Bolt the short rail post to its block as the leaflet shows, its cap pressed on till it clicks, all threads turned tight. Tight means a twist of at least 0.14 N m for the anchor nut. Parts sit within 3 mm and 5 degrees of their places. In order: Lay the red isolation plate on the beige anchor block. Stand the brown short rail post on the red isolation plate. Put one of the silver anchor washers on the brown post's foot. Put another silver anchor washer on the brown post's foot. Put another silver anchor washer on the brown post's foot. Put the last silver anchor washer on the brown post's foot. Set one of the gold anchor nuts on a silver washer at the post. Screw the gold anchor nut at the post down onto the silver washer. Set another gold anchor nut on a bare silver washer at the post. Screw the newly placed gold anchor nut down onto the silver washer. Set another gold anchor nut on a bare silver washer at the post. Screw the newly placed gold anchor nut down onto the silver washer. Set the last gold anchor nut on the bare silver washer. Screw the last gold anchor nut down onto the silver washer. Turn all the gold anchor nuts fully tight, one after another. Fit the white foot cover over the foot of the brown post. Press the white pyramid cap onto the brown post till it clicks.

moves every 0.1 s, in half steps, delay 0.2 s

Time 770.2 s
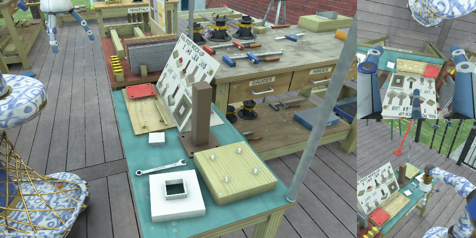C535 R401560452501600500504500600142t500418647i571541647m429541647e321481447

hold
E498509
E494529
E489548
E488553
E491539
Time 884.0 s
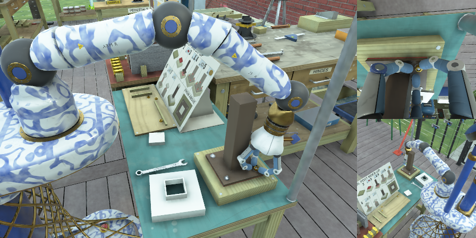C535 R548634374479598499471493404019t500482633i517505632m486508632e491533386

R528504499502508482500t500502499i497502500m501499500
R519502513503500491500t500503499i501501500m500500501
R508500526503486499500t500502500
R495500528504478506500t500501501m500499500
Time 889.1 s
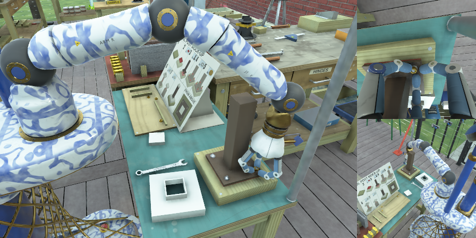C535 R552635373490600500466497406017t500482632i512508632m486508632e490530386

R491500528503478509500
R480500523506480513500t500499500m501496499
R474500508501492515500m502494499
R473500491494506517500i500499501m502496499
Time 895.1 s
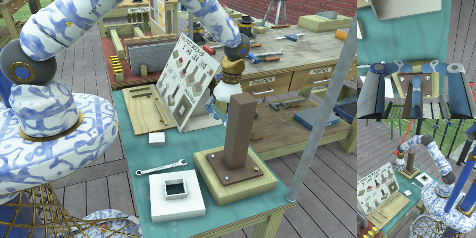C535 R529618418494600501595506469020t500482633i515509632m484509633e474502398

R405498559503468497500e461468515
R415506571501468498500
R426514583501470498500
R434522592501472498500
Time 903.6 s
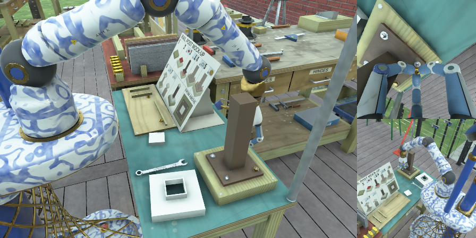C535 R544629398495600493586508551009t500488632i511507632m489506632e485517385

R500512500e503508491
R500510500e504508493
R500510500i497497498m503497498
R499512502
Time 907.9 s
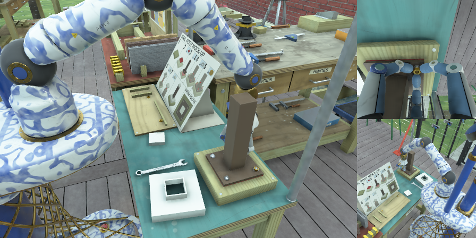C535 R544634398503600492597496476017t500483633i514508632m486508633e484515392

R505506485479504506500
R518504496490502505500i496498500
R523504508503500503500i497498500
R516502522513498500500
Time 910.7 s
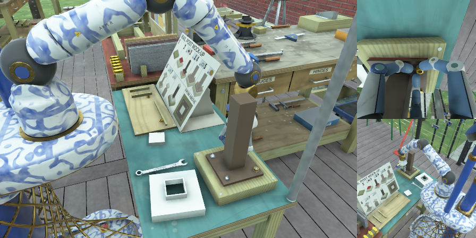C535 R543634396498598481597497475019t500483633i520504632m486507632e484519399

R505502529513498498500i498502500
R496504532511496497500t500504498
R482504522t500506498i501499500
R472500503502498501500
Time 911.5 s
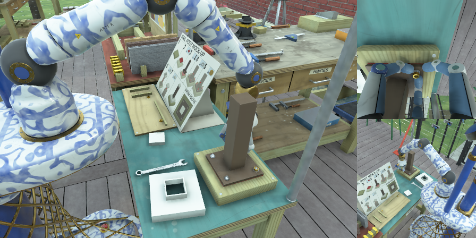C535 R543634400498599488597499477024t500485632i519513635m484514634e484518396

R515506473487508500500i484490494m501497499
R523508482492506504500i480491492m500499500
R520504503503500503500i481491491m500501501
R513502519512498502500t500502499i484492491
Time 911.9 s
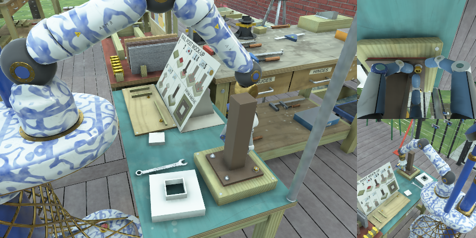C535 R544634396499598481597496474024t500484633i525512637m486507632e484518398

R503502530513498500500t500502498i491495494m501501500
R493504534511498499500t500506496i496495496m504499498
R483502520504496499500t500505498i505502502m500501500
R474498502
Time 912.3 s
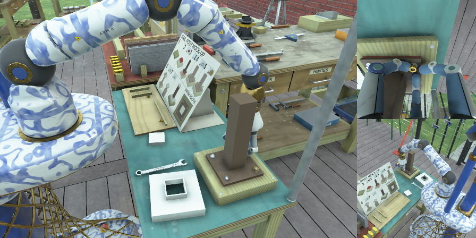C535 R546634397497599486597499474016t500479634i509506630m486508633e486521396

R472498491497498501500m498498500
R477500480495498503500i502501501m500496499
R496500475490502499500m501495498
R511500472486506497500
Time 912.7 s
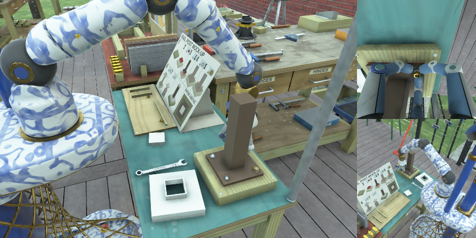C535 R542635399498599487597499477018t500484632i513508632m485513634e484518396

R521502480489506501500m500499500
R530502487i494503500
R527504501504502501500i492504500
R516502520511500499500i495504500
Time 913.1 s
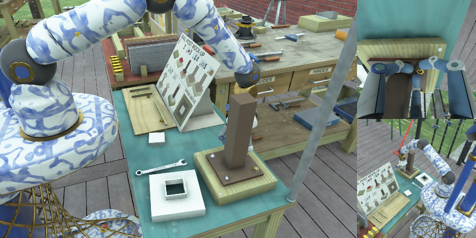C535 R543634396498598481597497475020t500484632i521503633m485508632e484519398

R505502531513498498500
R496504532511498499500i500501500
R485504520506498500500t500505498i502499500
R473500504502498501500t500503499
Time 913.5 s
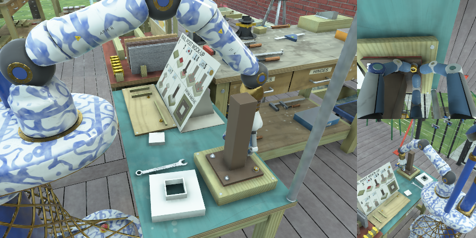C535 R546634398498599486597499475019t500480634i512509632m485508633e485521396

R472498489497498501500t500501500
R476500477492498504500t500499501i499495499
R489502471489502501500i495492497m502494498
R502502469486506497500t500499500
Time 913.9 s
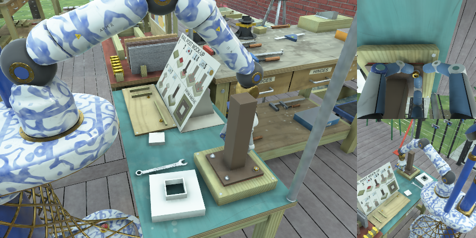C535 R543634400498599488597499477023t500485632i518515635m484513634e484518396

R514504477489506501500i489488494m501499500
R522502491i487487492m500501500
R520502504503500503500i485489491
R515500520510498501500i486490491
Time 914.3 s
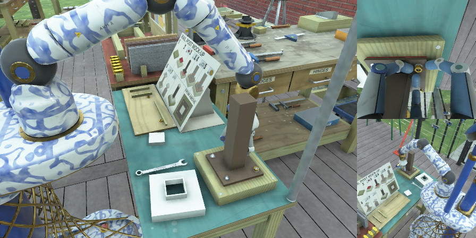C535 R544634396499598481597496474024t500484633i524513637m486507633e484519398

R505502529513498498500i487491492
R492504529511498499500t500507497i490492492
R482502517506498500500t500507497i502503502
R473500504502498501500t500504499i506506505
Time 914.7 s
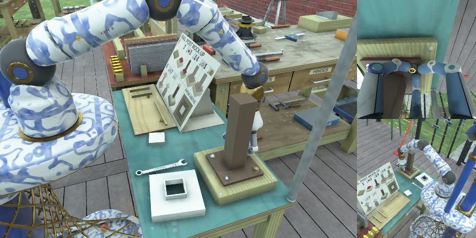C535 R546634398498599486597499475016t500479634i510503629m486508633e485521396

R473498491497496501500t500500501i507506505
R477500482495498503500t500498501m501495499
R488500485495498503500m502494498
R497500491m501498499
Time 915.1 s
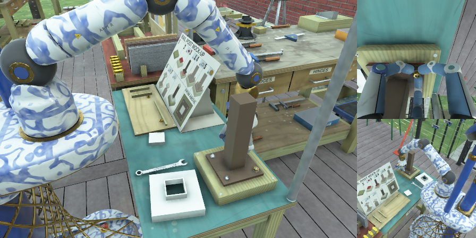C535 R542635399498599488597499477017t500485632i512507631m484512634e484518396

Ri499501501
Rm500501500
hold
R502502494498502499500
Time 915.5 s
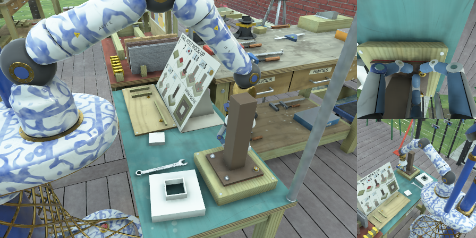C535 R541635398497599486598500478017t500483633i516507632m486507632e484517397

R508502484492506497500i498502501
R516502478489508496500i497502501
R527502482490506499500i496503501
R530504491497504501500i493507501
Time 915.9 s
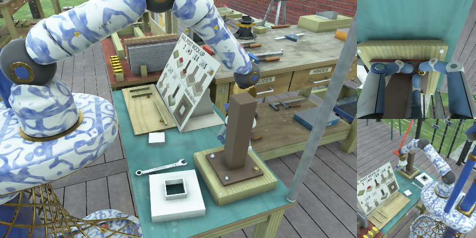C535 R541634397498598483597498476019t500483633i518504632m486508632e484517397

R523506506508502503500
R514504521513498500500i497504501
R503504530513498498500i501500500
R492504531509498499500t500505499i502498500
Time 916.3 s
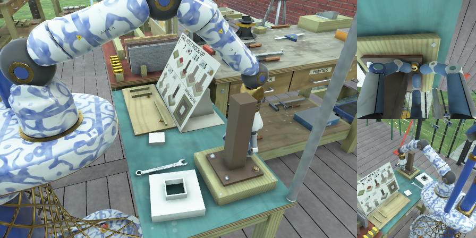C535 R546634396497599483597499474019t500480633i512510633m486508632e485521397

R480502516504498499500
R473498499500498500500t500503499
R473500485497498503500t500501500m501497499
R478502476492498504500t500499500i498494497
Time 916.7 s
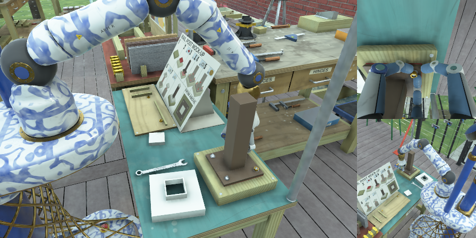C535 R544635400499599488597499476020t500484632i515512634m485512634e485519397

R493502470487502500500i494491495m502494498
R506502470486506497500i490489494
R517502480489506501500i488487493m501499500
R521502494497504503500i487487492m500501500
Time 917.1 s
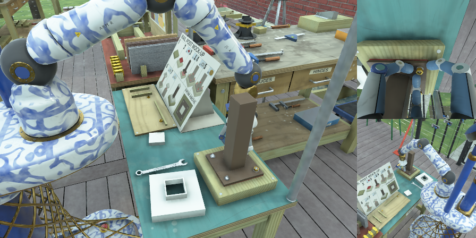C535 R543634397499598483597497476025t500484632i524517637m485508632e484517398

R520502509508500503500i484489491
R512500521513498500500i486490491
R501502530513498498500i487491491
R489504526509498499500t500507497i495496496
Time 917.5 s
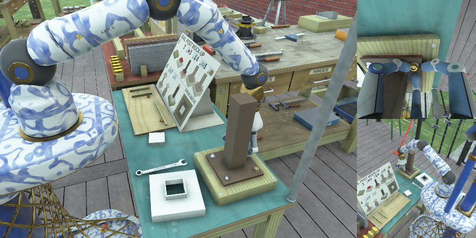C535 R546634396497599484597499474022t500478634i516509634m486508632e485521398

R479502512504496499500t500506498i504504504
R473498498499496502500t500502500i507506506
R475498485495498503500t500499501
R484500478493500502500i503503502m502495499e497492497
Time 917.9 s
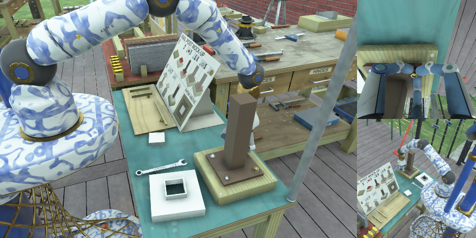C535 R544635400498599488597499476014t500485632i510504629m485512633e485519397

R500498475490504499500m502496499e499500502
R513502473488506498500m501499500
R523504480490506499500
R528504491496504501500i493503500
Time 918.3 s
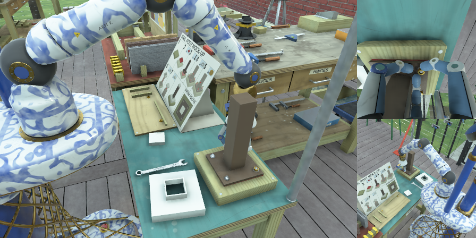C535 R542634397498599483597498476019t500484633i520505633m486508633e484517397

R522504509506500502500i493502500
R513502523513498500500i496503500
R505504531513498498500i499502500
R492504531509498499500i501500500
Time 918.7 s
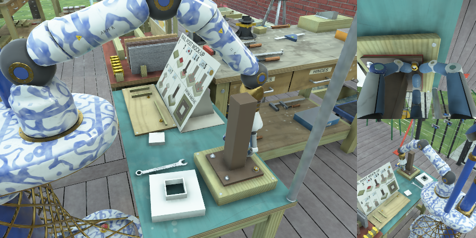C535 R546634396497599483597498474018t500481633i513508633m486508633e485521397

R480504516504498501500t500505498i502499500
R473500499499498502500
R473500485497496501500t500501500
R478502476493498502500t500499500m501495498
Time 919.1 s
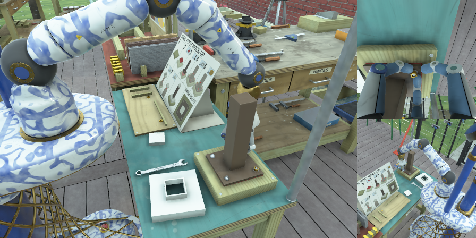C535 R544635400498599488597499476020t500484632i515512634m485512634e485519396

R491502470487504500500t500499501i494492497m501494498
R507502473485508499500i491489494m501497498
R517502480491506501500i489487493m501500500
R521502494497502503500i487486492m500501500
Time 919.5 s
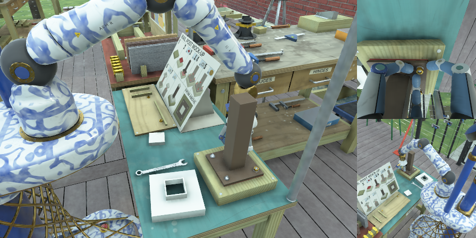C535 R543634397499598483597497476025t500484633i524518637m485507633e484517397

R520502509506500502500i485488492
R511502523513498500500t500501499i486490492
R499504534513498498500t500504498i487491491
R489504532509496499500t500506497
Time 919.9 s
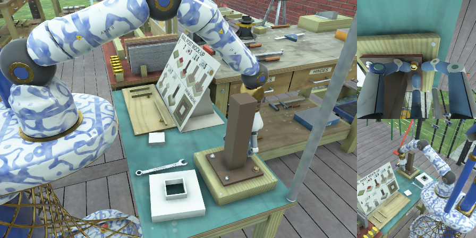C535 R546634395497598483597498474022t500479635i517509634m486508632e485521397

R480502516t500506497i501501500
R473498498501498503500t500502499i506506505
R473500485497498503500t500499501i507506506
R482500477493500502500m502495498
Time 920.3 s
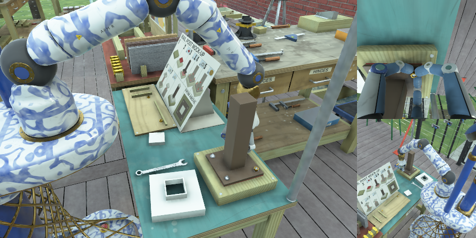C535 R544635400498599488597499476013t500485631i508503628m485513633e485519397

R501498473488504498500i502502501m503495498
R515500473486506497500i500501501m501498500
R525502481490506499500m500500501
R528504492497504501500i495506501
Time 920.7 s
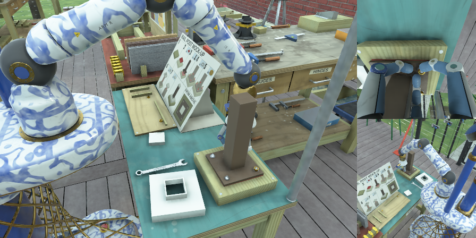C535 R542634397498598483597498476018t500484633i518504632m486508632e484517397

R523504506508500503500i494506501m500501500
R515504520513498500500
R503502530513498498500
R493504529509498499500t500506498i501499500
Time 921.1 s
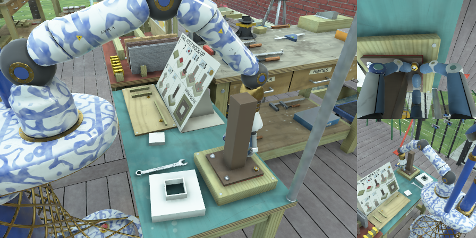C535 R546634396497599483597499474019t500480634i513509633m486508633e485521397

R480502515504498499500t500505498
R473498498500498500500t500503499
R473500485497498503500t500499500
R479502474492498504500i498495498
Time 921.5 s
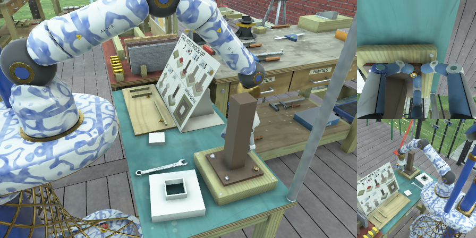C535 R544635400498599488597499476020t500485632i515512634m485512633e485519397

R491502470487504500500i494492496m501494499
R505502472486506497500i490489494m501497499
R517502480489506501500i488487493m500499500
R523502495497504503500i487487492
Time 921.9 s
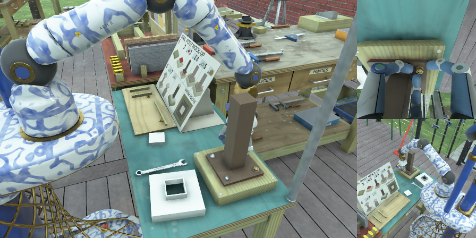C535 R543634397499598483597497476026t500484632i524517637m486508633e484517398

R521502507508500503500i485489491m500501500
R513502519513498500500i486490491
R501504528513496500500t500506499
R489504526509496499500t500507498i495496497
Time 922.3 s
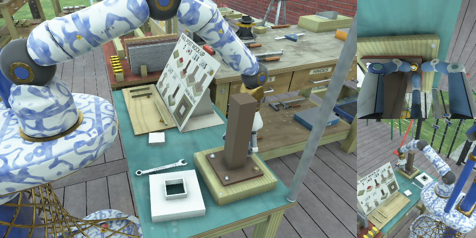C535 R546634396497599484597499474022t500478634i516509633m486508633e485521398

R479502514t500506498i504504504
R473498499500498500500i506506505
R475500485495498503500t500499500i505505504
R481500481495498503500i503503502m502495499
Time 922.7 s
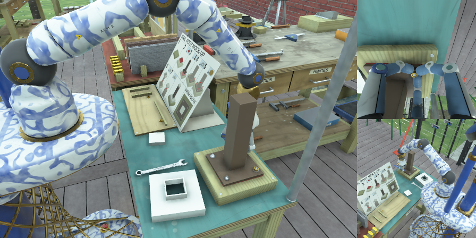C535 R543635400498599488597499477016t500486632i511505631m485514634e484518397

R492498487t500498501m502494498
Rm501497499
Rm500499500
Rm500501500
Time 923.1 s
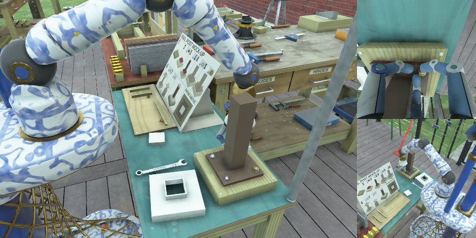C535 R541634398498599486597499478018t500484632i516508633m486508633e484517397

R501502492496502501500i497501500
R508502482490504499500i497501499
R516504476488506498500i495502499
R525504481492506499500i494502499
R531504489497504501500
